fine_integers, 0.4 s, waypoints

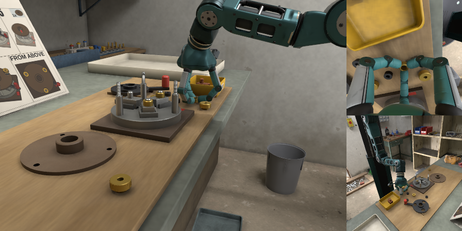R 429 64 12, -1 0 -100, -87 49 1, 15, tips 0 -16 135, 13 8 135, -14 8 135. Base. Camera 21 681 237, 58 -74 -34, -78 -62 2
42865,6415,1199,15857,-27092,-103,1479,0,-1579,13529,1301,751,13490,-1409,814,13546,0,0,0

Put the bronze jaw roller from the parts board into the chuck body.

43176,8540,9608,15598,-27215,10,13,0,-1153,13208,649,379,13054,-640,389,13073,3,-1,1
